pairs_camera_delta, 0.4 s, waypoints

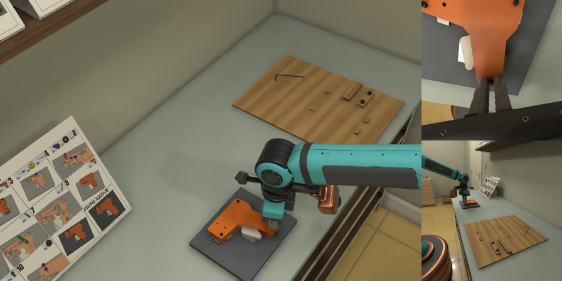R 154 201 1193, 5 68 73, 22 -72 66, 10. Camera 1060, -4 -69 -73

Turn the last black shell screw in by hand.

position x=+0 y=-2 z=-2 rotation rx=-1.8 ry=-31.1 rz=-33.0
